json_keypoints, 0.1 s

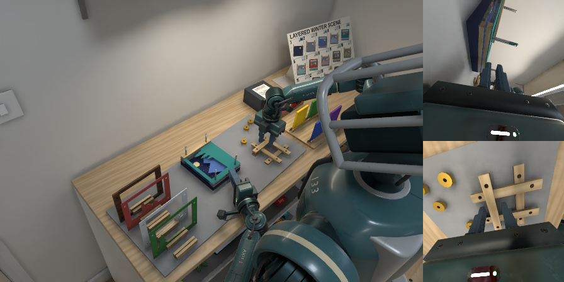R 447 -307 838, 0 1 -100, -100 3 0, 34. L 419 -68 867, 86 -50 -5, 6 0 100, 12. Base. Camera 9 515 1694, 48 -55 -69, -73 -68 3
{"right": {"points": [446.6, -307.6, 958.1, 474.1, -307.6, 838.2, 420.1, -305.9, 837.9]}, "left": {"points": [315.7, -7.9, 873.3, 420.3, -67.9, 883.2, 418.6, -67.8, 851.5]}, "base": [0.0, 0.0, 0.000]}

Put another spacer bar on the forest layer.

{"right": {"points": [446.7, -307.6, 958.1, 457.3, -307.1, 838.1, 437.2, -306.4, 838.1]}, "left": {"points": [315.8, -8.1, 873.1, 420.5, -68.1, 883.1, 418.7, -68.0, 851.4]}}
